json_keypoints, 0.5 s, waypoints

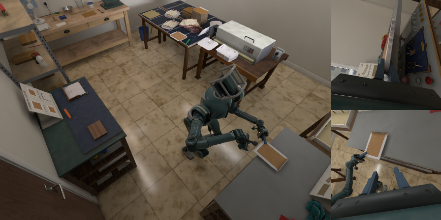R 448 -149 245, 36 45 -82, 51 -83 -23, 44. L 517 173 -5, 71 -71 -1, -1 0 -100, 10. Base. Camera 492 -927 1358, -48 37 -80, 62 79 0
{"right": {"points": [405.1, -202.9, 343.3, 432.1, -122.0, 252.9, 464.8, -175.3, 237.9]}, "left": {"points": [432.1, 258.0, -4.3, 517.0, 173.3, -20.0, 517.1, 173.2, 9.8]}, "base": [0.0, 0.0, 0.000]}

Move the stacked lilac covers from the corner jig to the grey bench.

{"right": {"points": [408.2, -182.6, 323.6, 433.4, -109.9, 226.1, 460.4, -166.6, 212.0]}, "left": {"points": [432.5, 258.3, -11.3, 517.1, 173.3, -45.5, 516.9, 172.8, 22.2]}, "base": [-0.1, 0.0, 0.000]}
